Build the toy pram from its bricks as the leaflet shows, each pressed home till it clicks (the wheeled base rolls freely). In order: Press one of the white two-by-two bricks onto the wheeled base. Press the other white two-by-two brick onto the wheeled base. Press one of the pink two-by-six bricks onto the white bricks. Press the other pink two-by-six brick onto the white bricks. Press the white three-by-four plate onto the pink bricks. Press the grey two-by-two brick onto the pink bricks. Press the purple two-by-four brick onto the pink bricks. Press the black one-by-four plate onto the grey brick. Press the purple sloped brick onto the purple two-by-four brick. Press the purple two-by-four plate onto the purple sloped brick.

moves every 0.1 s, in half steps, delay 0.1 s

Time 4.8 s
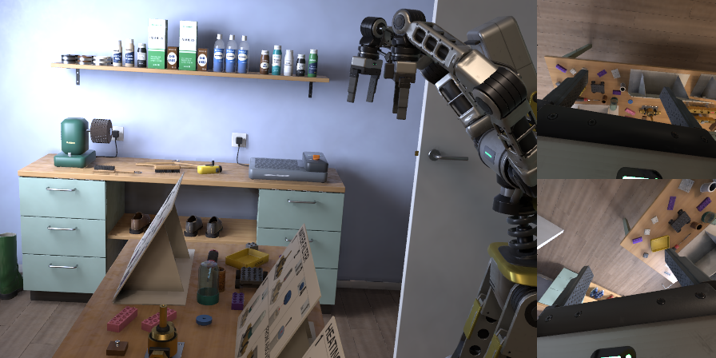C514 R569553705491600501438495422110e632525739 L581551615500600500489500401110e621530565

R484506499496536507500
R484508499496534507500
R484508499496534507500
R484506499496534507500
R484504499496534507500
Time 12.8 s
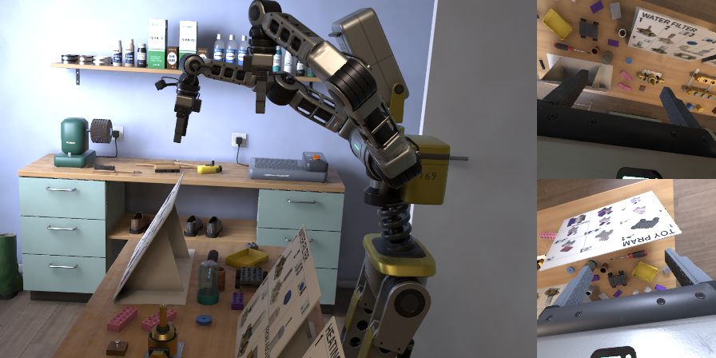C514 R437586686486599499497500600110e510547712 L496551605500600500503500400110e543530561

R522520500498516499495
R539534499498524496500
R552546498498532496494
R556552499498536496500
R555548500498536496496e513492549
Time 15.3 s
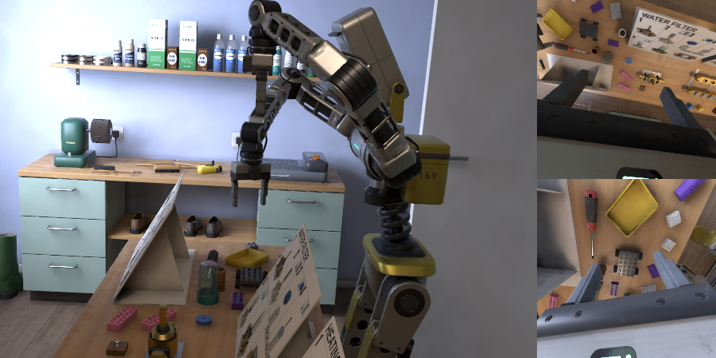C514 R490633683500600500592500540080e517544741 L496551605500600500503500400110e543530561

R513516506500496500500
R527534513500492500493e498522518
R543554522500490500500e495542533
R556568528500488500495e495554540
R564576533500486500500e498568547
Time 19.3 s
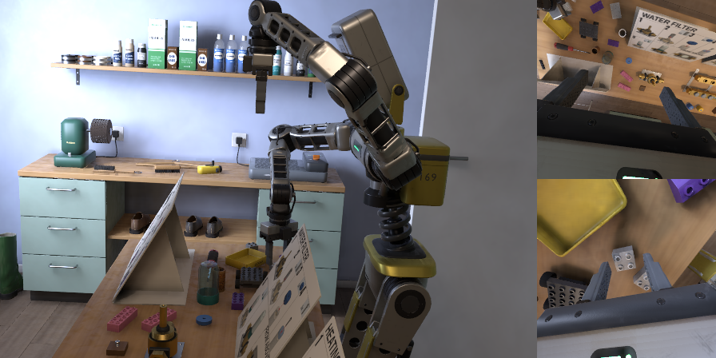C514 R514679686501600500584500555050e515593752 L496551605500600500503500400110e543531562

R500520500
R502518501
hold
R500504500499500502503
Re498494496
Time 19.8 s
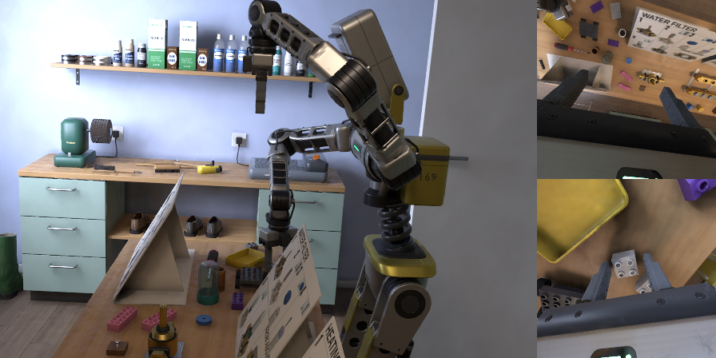C514 R514684686501600500584500555050e514596751 L496551605500600500503500400110e543531562

R500500500500500500496
hold
hold
hold
R500500500500500500460
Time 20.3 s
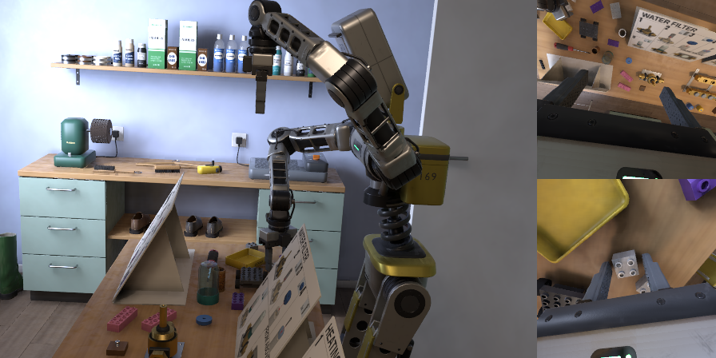C514 R514684686500600499584500555047e514595750 L496551605500600500503500400110e543530561

R500500500500500500460
R502500501500500500490
R502500501500500500490
R500500500500500500490
hold
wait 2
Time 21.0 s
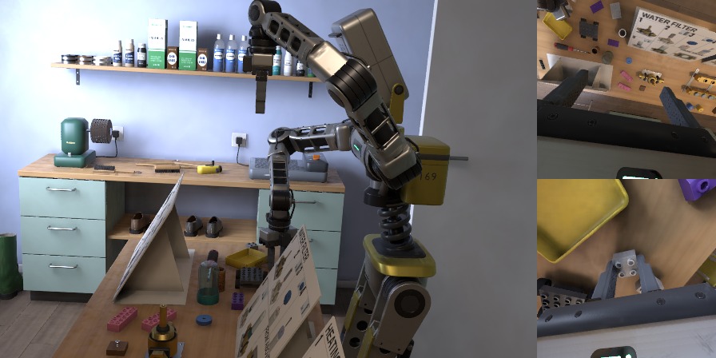C514 R514684686500600499584500555030e514595751 L496551605500600500503500400110e543530561

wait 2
R498480499
R497460498500498500500
R492450490500492500500
R489452481500482500500
R485458476502474501500
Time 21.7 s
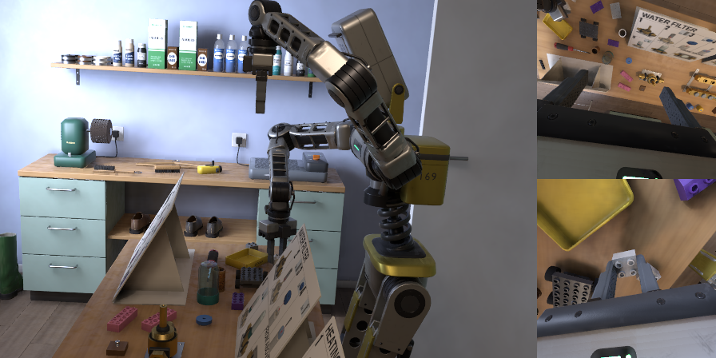C514 R513675685500600499581501558030e514592751 L496551605500600500503500400110e543530561

R484464473500468500500
R484472470500466500500
R483474467500466500500e483478467
R482478466500466500500
R480482465500466500500
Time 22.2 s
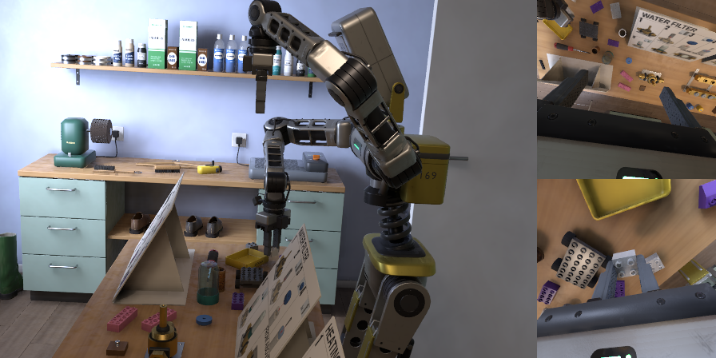C514 R509667677500600500560500580030e510586745 L496551605500600500503500400110e543530561

R479490462500466500500
R478490461500466500500
R478492461500466500500
R478496461499468502500
R477502463499468502500
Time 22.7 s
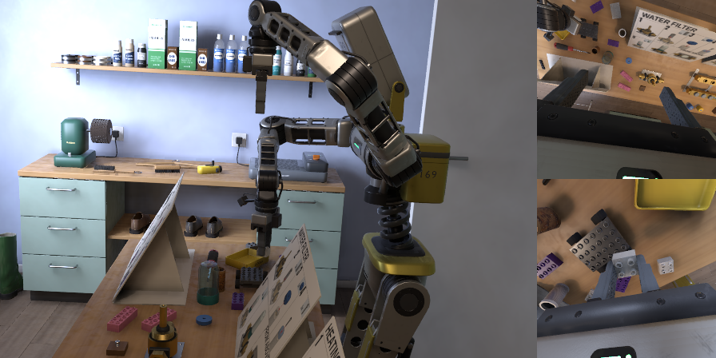C514 R503664667501600500533500595030e506583735 L496551605500600500503500400110e543529561

R475506462500466500500
R478510461500466500500
R481516461499468502500
R483522467499472502500
R486524474500480500500
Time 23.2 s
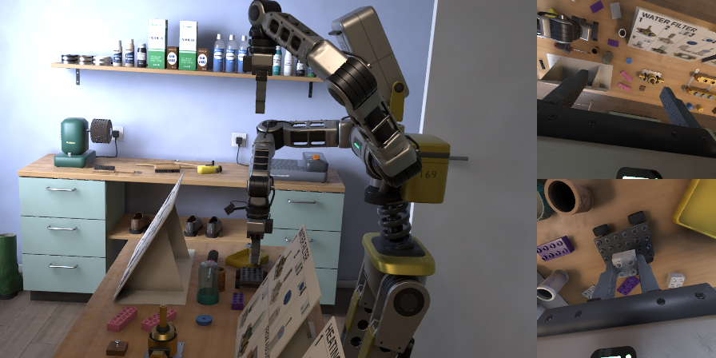C514 R497667657500600500503500600030e504585725 L496551605500600500503500400110e543529561

R491524484500490500500
R497522491
R498512496
hold
R500500500
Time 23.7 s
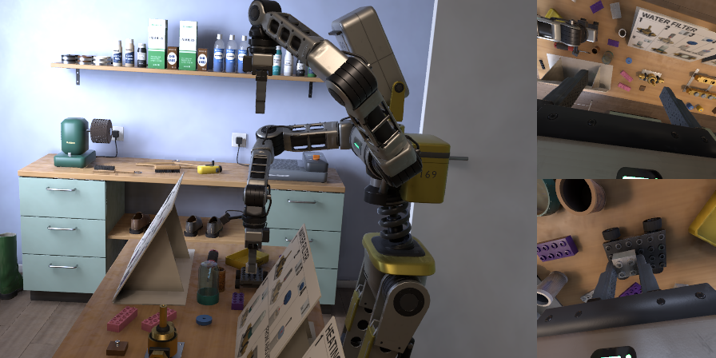C514 R495672653500600500496500600030e504589720 L496551605500600500503500400110e543529561

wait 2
R502504501
R504510501
R504512501
R503510499498500499500
hold
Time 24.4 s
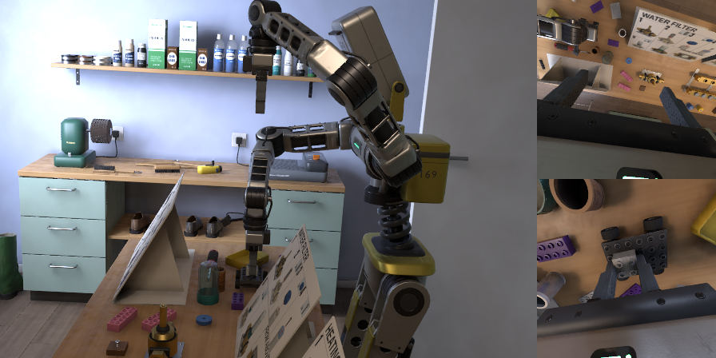C514 R496674653500600500496500600030e504590719 L496551605500600500503500400110e543529561

hold
hold
R500502500
R502504501
R502506501
R500506500
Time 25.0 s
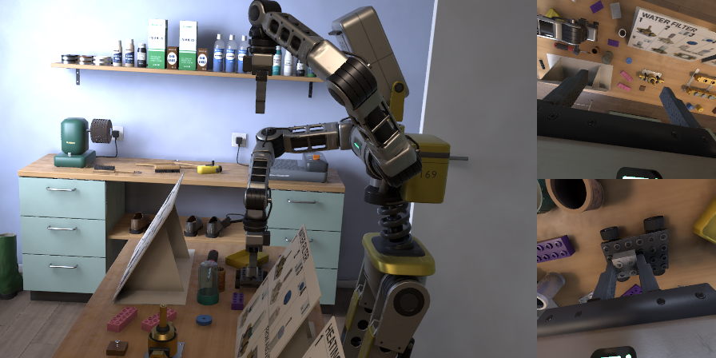C514 R496675653501600499496501600030e504591720 L496551605500600500503500400110e543529561

R500508500
R502510501
R501514503
R501516503
R501514503
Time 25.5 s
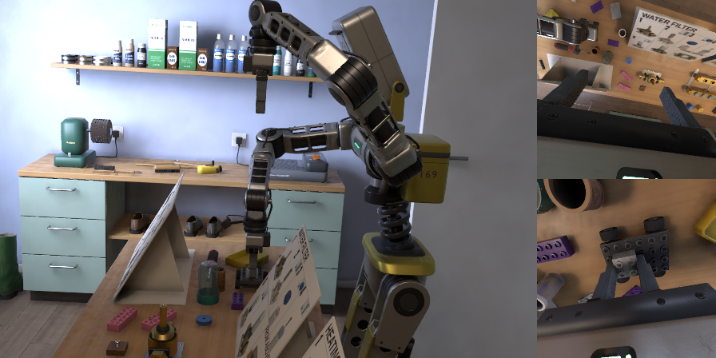C514 R496676653500600499496501600030e504591720 L496551605500600500503500400110e543529561

hold
hold
R499514504
R499516504
R499518504
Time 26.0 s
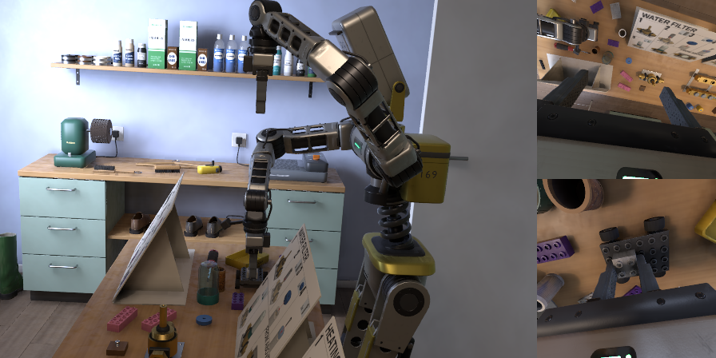C514 R496676653501600499496501600030e504592719 L497551605500600500503500400110e543529561

R501520503
hold
hold
hold
R499516504
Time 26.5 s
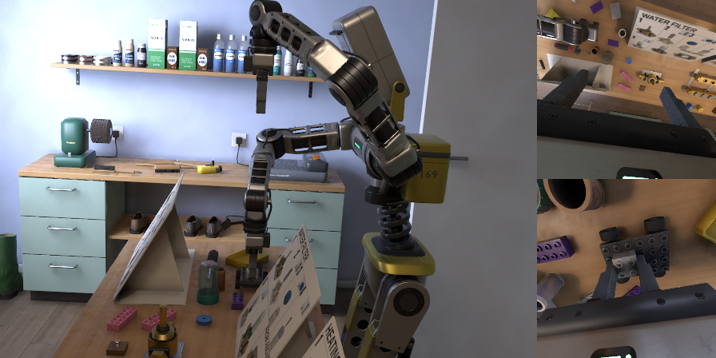C514 R496676653501600499496501600030e504592719 L497551605500600500503500400110e543529561

R499512504
R499506504
R499502504
R501500503
R499498502
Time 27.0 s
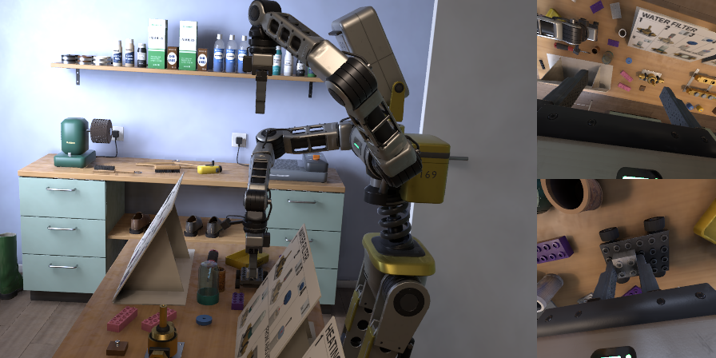C514 R496676654501600499496501600030e504592720 L496551605500600500503500400110e543529561

hold
R500498500
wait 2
R500502500
R500504500500500500518
hold
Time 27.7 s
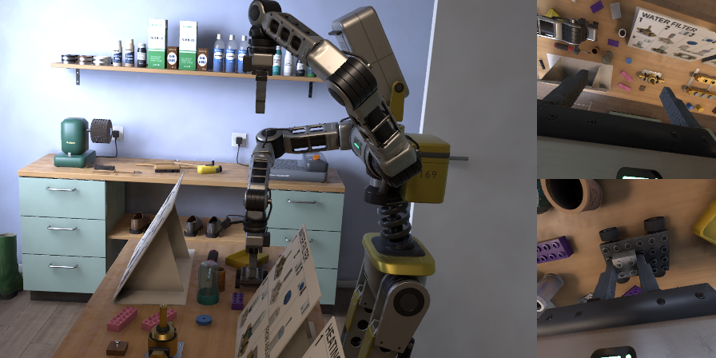C514 R496676654501600499496501600030e504591720 L496551605500600500503500400110e543529561

hold
hold
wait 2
R502484504
R507466507
R513456513500492500500
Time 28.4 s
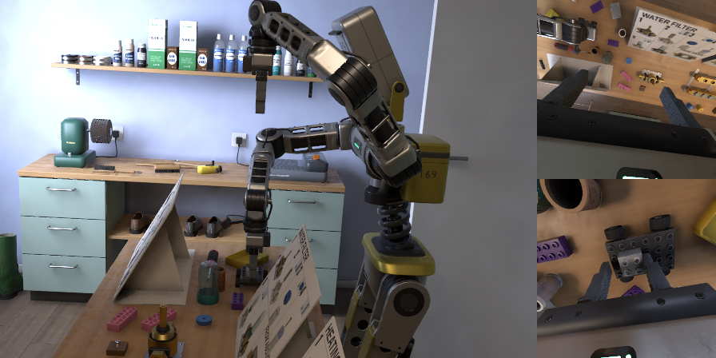C514 R497675654501600499496501600048e504591720 L496551605500600500503500400110e543529561

R520458521500484500500
R524466521500476500500
R527476520500470500505
R528484519500468500500
R527488520501468498500
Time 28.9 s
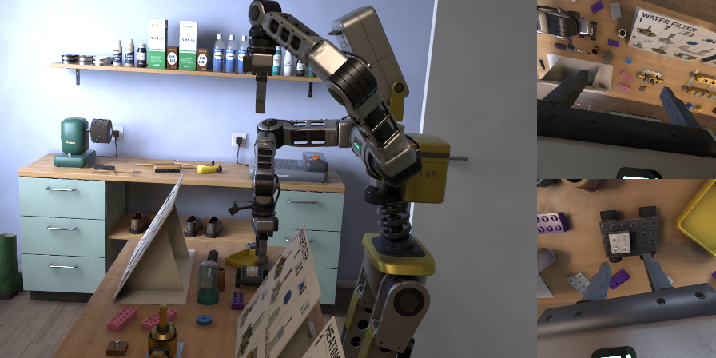C514 R502665659500600499480501598053e504584727 L496551605500600500503500400110e543529561

R528490523501466498500
R527492525500466500500
R527494525500468500500
R527496525500468500500e503486517
R527498525500468500500 Le500500500
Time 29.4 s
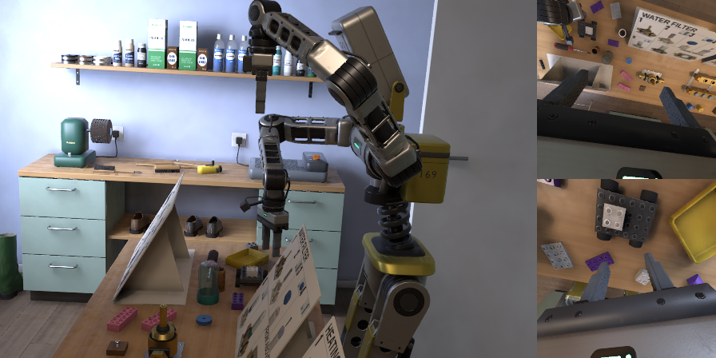C514 R509662665500600499451501587053e505581733 L496551605500600500503500400110e543529561

R528500526500468500500
R528502526500468500500
R529508524501468498500
R528510523500468500500
R528514523500468500500
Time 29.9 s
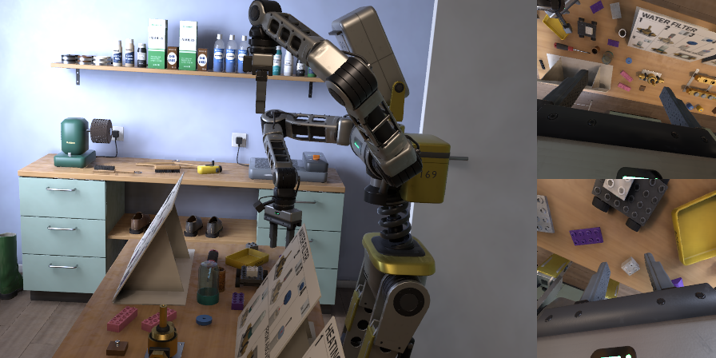C514 R517663672501600500427501569053e506579737 L496551605500600500503500400110e543529561

R526518522500468500500
R523520520502466501500
R523524520502466501500
R522526517500468500500
R519528515500476500500
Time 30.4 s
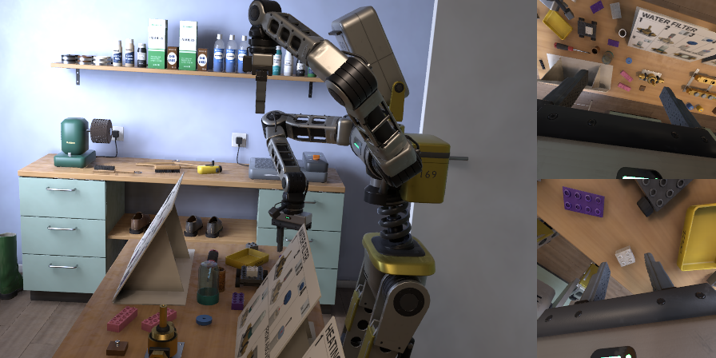C514 R523667678500600500410500543053e507580740 L496551605500600500503500400110e543529561

R514530512500482500500
R507530507
R502524504
R501514503
hold
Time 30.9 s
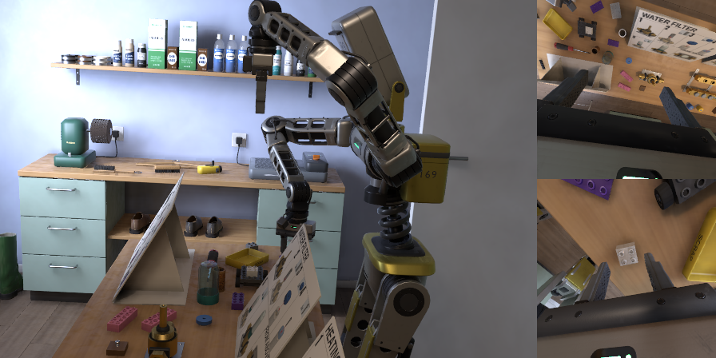C514 R527675680500600500405500530053e508585741 L496551605500600500503500400110e543529561

hold
hold
R498514499500500500503
R498528499500500500495
R501532498
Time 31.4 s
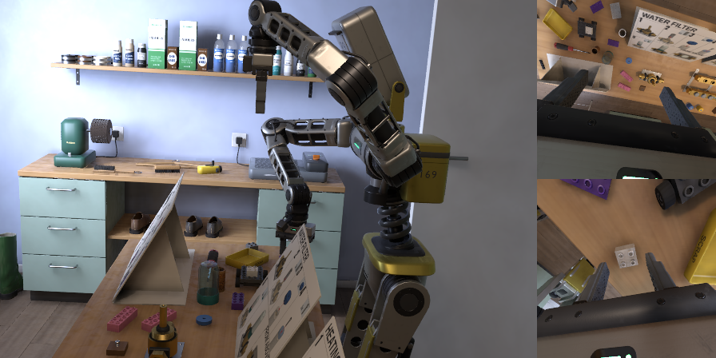C514 R526678680500600500405500531056e508586740 L496551605500600500503500400110e543529561

R501530498500498500497
R501524498
R500516500
hold
R500502500
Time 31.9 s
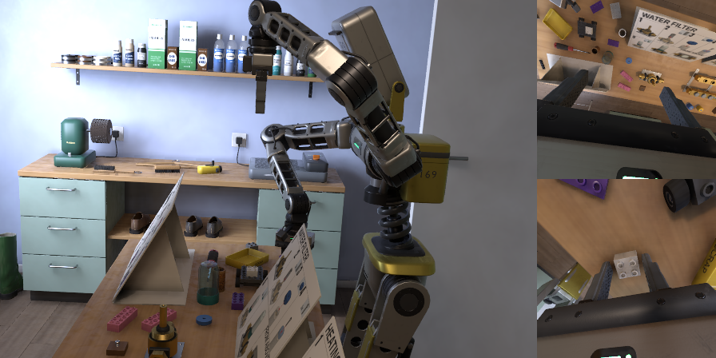C514 R526684680500600500405500530046e508591739 L496551605500600500503500400110e543529561

Re498494496
hold
hold
R500500500500500500460
R500500500500500500460
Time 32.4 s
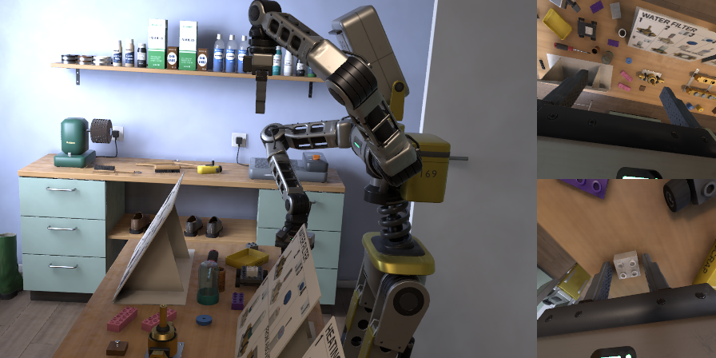C514 R526684680500600500405500530041e508591738 L496551605500600500503500400110e543529561

R500500500500500500469
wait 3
R498480499
R495460497
R485442490500494500500
R473434487500488500500
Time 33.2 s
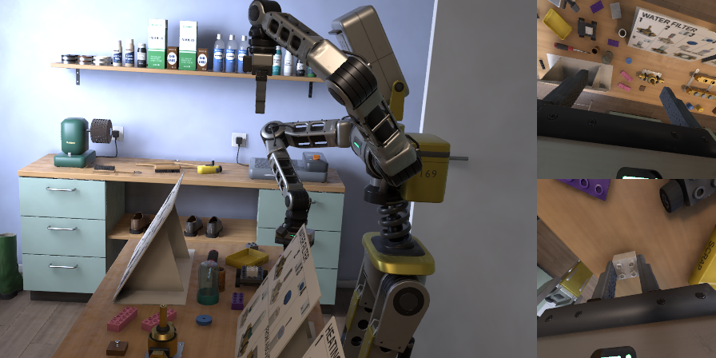C514 R526680680500600500405500530031e508588739 L496551605500600500503500400110e543529561

R456436480500482500500
R442448476501480498500
R431464471501480498500
R426478467500478500500e492478476
R426496463497478501500
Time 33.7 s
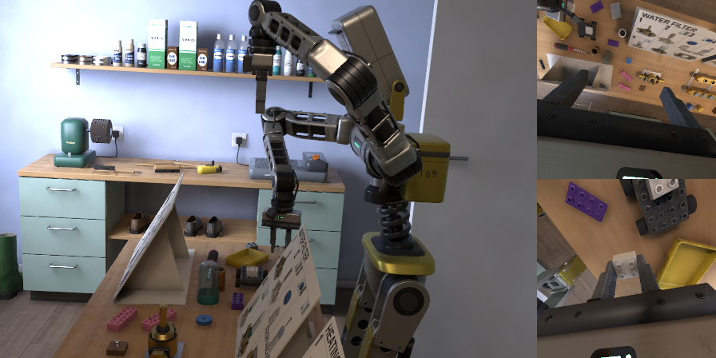C514 R513665674501600500401501515031e506576737 L496551605500600500503500400110e543529561

R432510462497480501500
R444522468500482500500
R456528476499486502500
R476530486499492502500
R489524495
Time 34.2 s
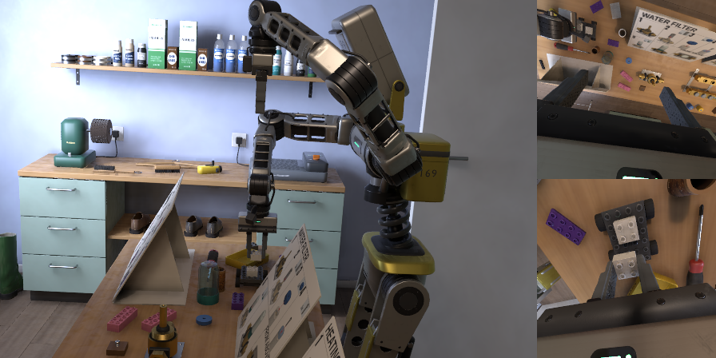C514 R497668665501600500400501498031e504579729 L496551605500600500503500400110e543529560

R497514501
hold
hold
R500500500
Le500508507
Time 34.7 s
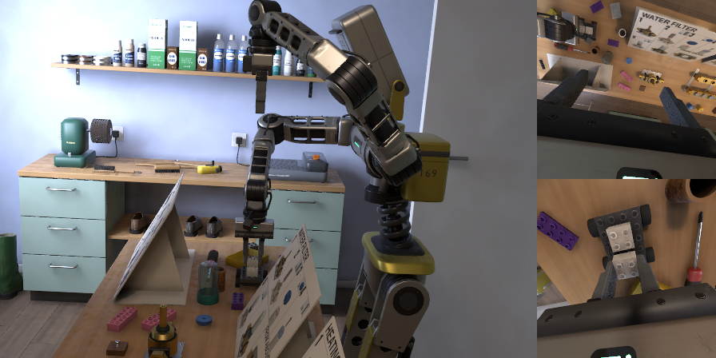C514 R496671665500600499400500496031e504581728 L496551605500600500503500400110e543529560

R499506497
R499510497
R499512494
R499514494502500501500
R499510497
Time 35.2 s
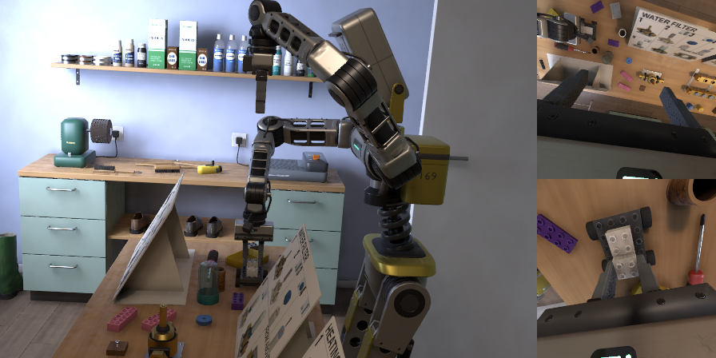C514 R496674664500600500400500496031e504583727 L496551605500600500503500400110e543530561

R500504500
hold
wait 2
R503500499
R503504499
R500506500
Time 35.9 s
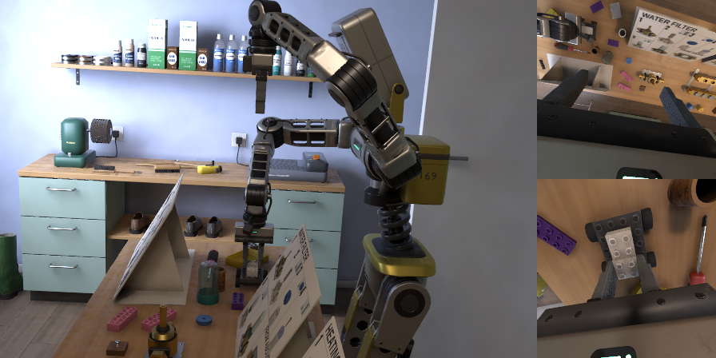C514 R496674664500600500400500496031e504584726 L496551605500600500503500400110e543530561

R500508500
R500510500
R500510500
R502514501
R502516501
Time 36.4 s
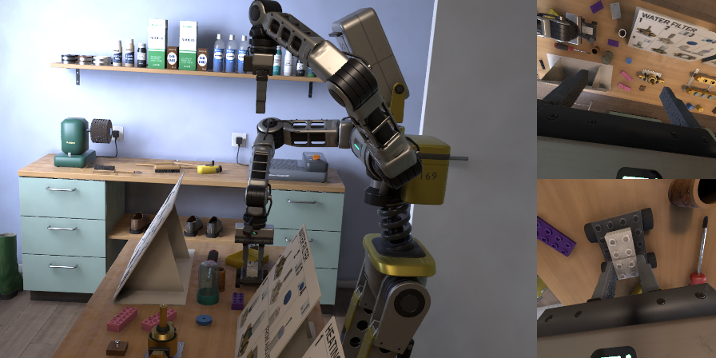C514 R496675664500600500400500496031e504584726 L497551605500600500503500400110e543530561

R502516501
R502516501
R501520503
hold
R501520506
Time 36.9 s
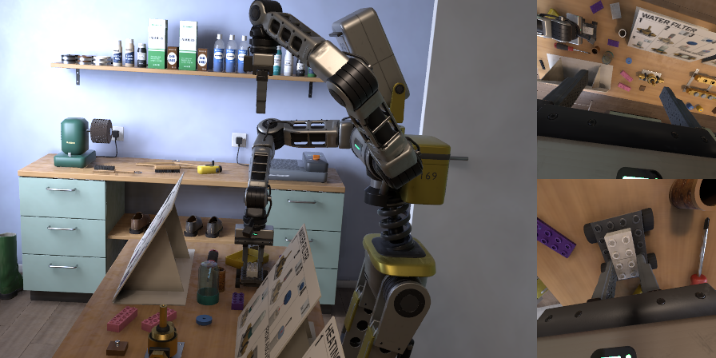C514 R496676663500600500400500496031e504585725 L497551605500600500503500400110e543530561

hold
hold
hold
R499514504
R499510504
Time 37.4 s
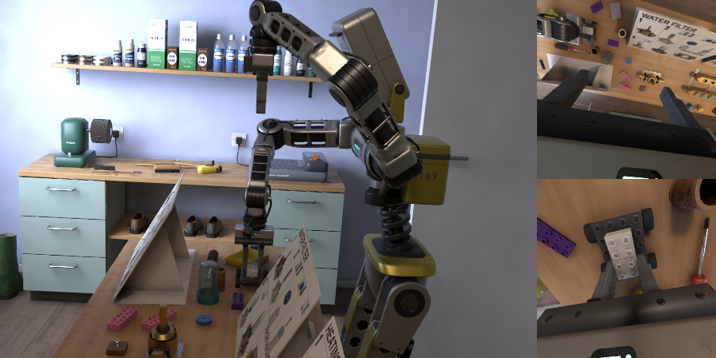C514 R496676663500600500400500496031e504585725 L497551605500600500503500400110e543530561

R501504503
R501500503501500498519
hold
hold
hold
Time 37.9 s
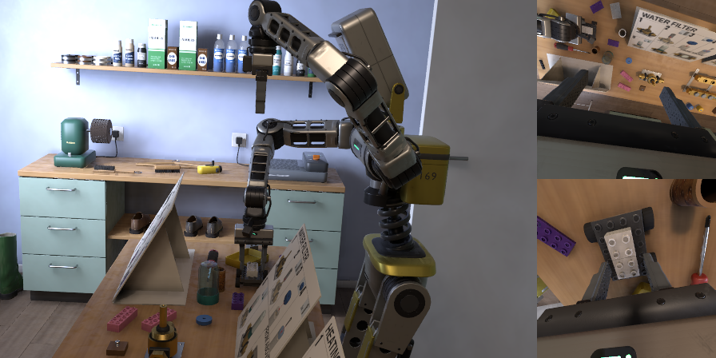C514 R496676664501600500400501497050e504585726 L496551605500600500503500400110e543530561

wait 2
R502480501 L499506490500492500500e511496495
R503460502 L500514478500482500500e521494487
R508440506 L501520467500472500500
R514430512500500500505 L499526461500464500500
R519428522500498500500 L498526456500462500500
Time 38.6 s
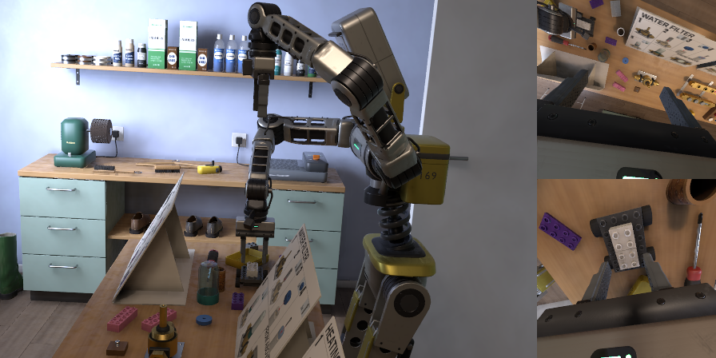C514 R497668664500600500400500496050e504580728 L496554601500600500515500401110e546530559

R527434532500494500509 L499524454500462500500
R532440543500490500500 L499526454500462500500e522514474
R535448552500488500509 L497530455500462500500
R538458559500486500500e529464560 L496530456500462500500
R541466561500486500508 L494530458500462500500
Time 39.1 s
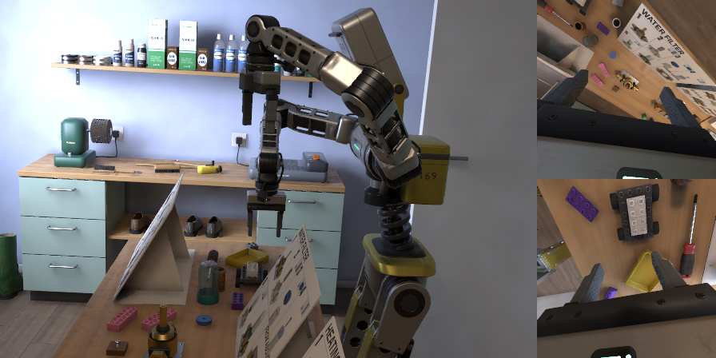C514 R504651674500600500400500490073e508569741 L496561589500600500549500413110e551534551

R546472562501488498500 L496528456500462500500
R546476562501488498503 L497528457500462500500
R541482554501488498500 L500528457500462500500
R535488545500490500500 L499526454500462500500
R526494534 L498524453500462500500
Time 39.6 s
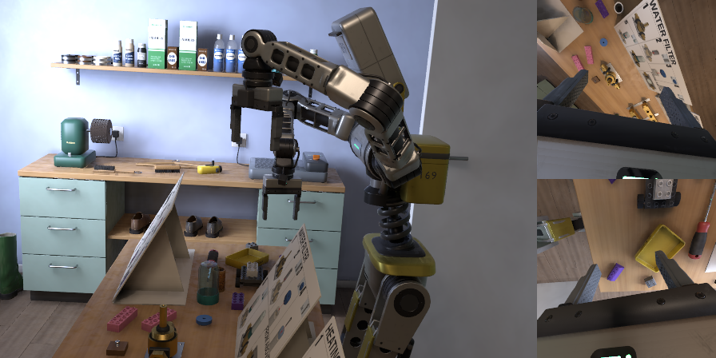C514 R515643690500600500402499478084e519564758 L495569577500600501576500435110e554539545

R518498524 L496522452497462501500e516512487
R509500511 L498524453498462499500
L498526453500464500500
L497526455500464500500
L498526456500462500500
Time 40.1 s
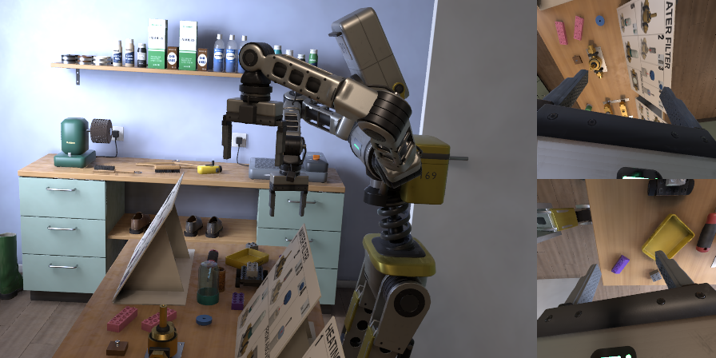C514 R520643695499600500403499476084e524564763 L494575565500600500594500465110e558544541

L500526457500462500500
L499528454499462502500e508530484
R500500500 L498528453500462500500
L497526455500462500500
L498522460500466500500
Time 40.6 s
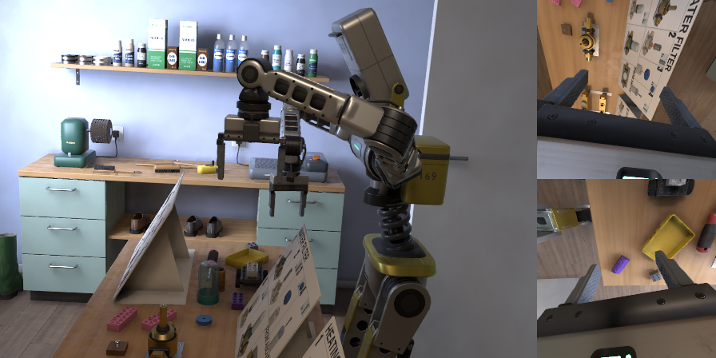C514 R520643695500600500403500476084e523564763 L494583552500600500600500500110e561551537

L499520466500472500500
L499516476500480500500
L498510484498488499500
L500504493498494499500
hold
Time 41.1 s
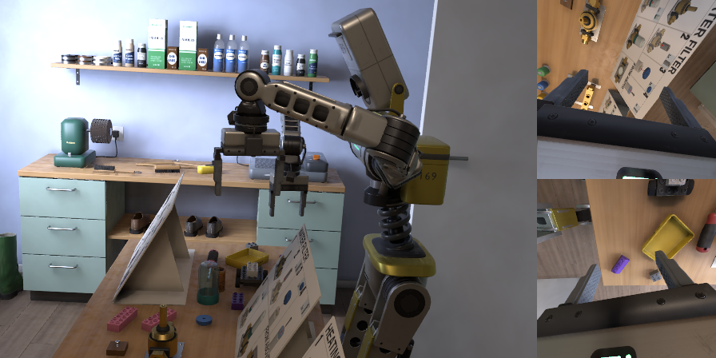C514 R520643695500600500403500476084e524564763 L493587544500600500597500523110e562554535

hold
hold
B500500496
B500500485
B500500469
R501500503 L498498503 B500500453
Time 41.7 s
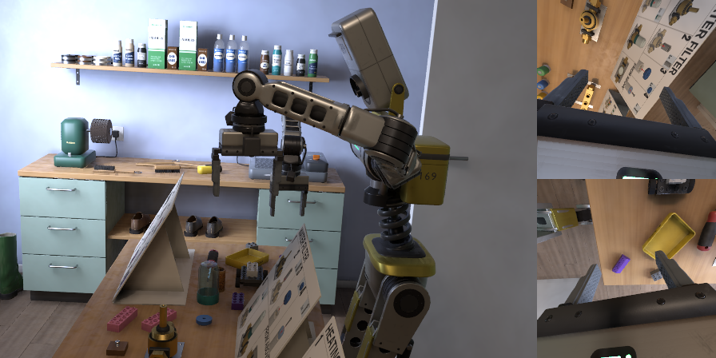C514 R520643696500600500403500478084e525564764 L492587546500600500597500522110e560554536

B500500441
L498500503 B500500433
B500500430
B500500431
B500500437
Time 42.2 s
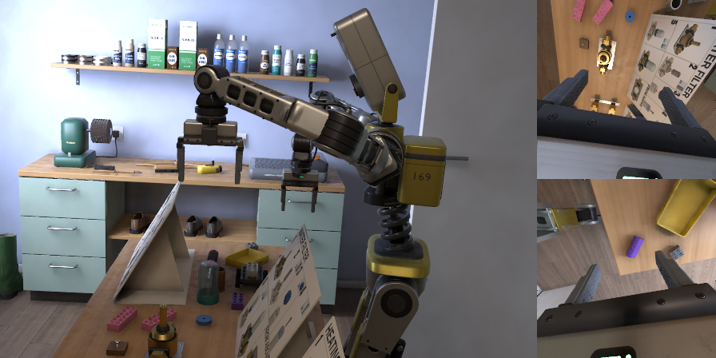C514 R530643711500600500400500499084e550564776 L469587571501600500600499501110e533553546

B500500447
B500500460
L499500497 B500500475
hold
R498500499 L501500496
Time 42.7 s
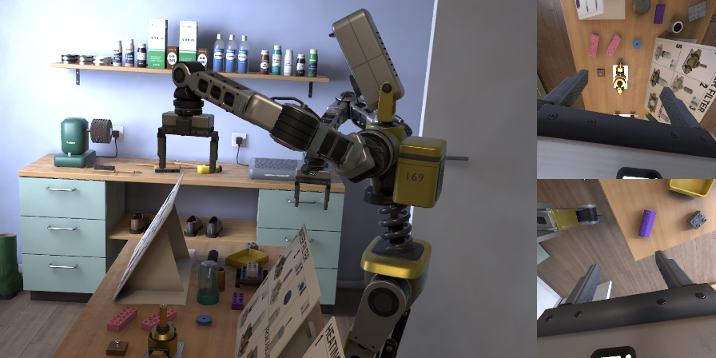C514 R540643721499600500401499517084e571564782 L456587594500600500599499483110e514553558

hold
hold
hold
hold
hold
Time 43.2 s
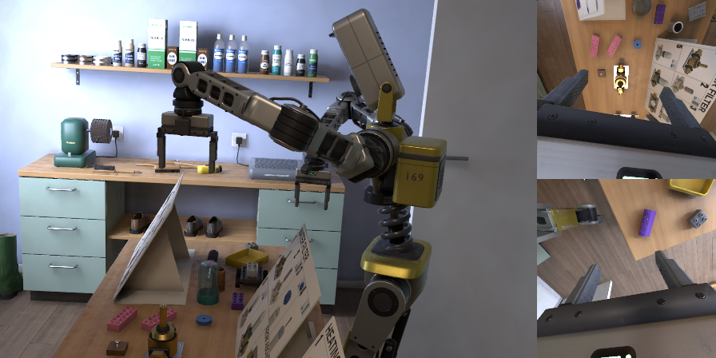C514 R540643721499600500401500517084e571564782 L456587593500600500599500483110e515554558

L496504495500492500500
L491510489500484500500
L488518482500476500500
L484522480500470500500
L484526480500466500500
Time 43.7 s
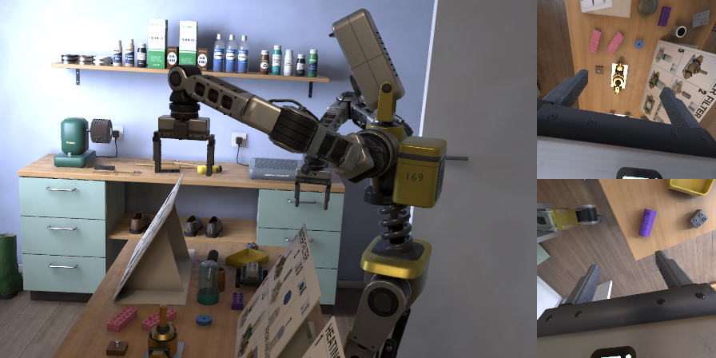C514 R540643721500600500401500517084e571564782 L454590590500600500600500496110e514554557

L486528481500466500500
L487528484500466500500
L487528487500466500500
L487532487499466502500
L489532488499466502500
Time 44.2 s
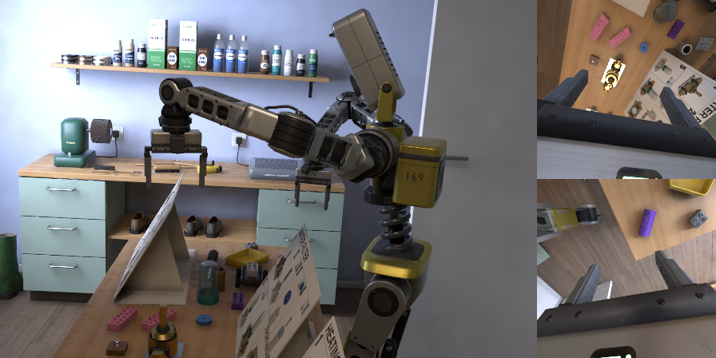C514 R540643721500600500401500517084e571564782 L450597586501600500596499528110e514557557

L492532490500466500500e496522495
L493532493500466500500
L494532491500468500500
L493530493500468500500
L494532494500466500500
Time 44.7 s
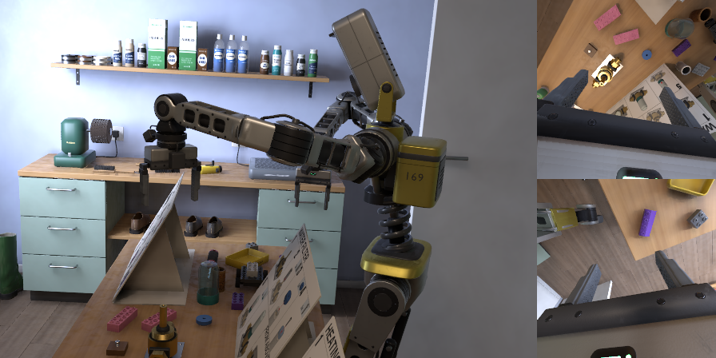C514 R540643721499600500401500517084e571564782 L448606584500600500583500556110e513561556

L495532497499466502500
L497534498499466502500e499518494
L496534499502466501500
L496534499502468501500
L496538499500470500500
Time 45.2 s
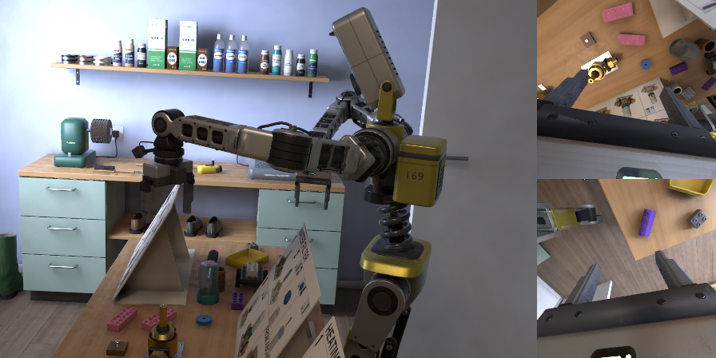C514 R540643721499600500401499517084e571564782 L446615583500600500561500579110e513565555

L496552499500478500500
L496566502500488500500e496528499
L498566503
L499556502
L499540502
